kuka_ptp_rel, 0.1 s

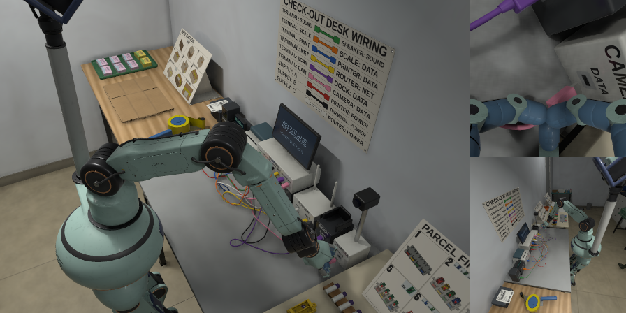R joints 42 59 86 -100 -24 124, 548 -380 29, 56 0 -83, 43 -85 29, 1, tips 0 -9 133, 6 3 130, -7 6 134. Torso joints 322. Base. Camera -78 -919 1112, 36 68 -63, 88 -47 0

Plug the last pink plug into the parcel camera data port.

PTP_REL {A1 -0.14, A2 0.02, A3 -0.28, A4 -0.46, A5 0.04, A6 0.64}
GRIP(0.0)
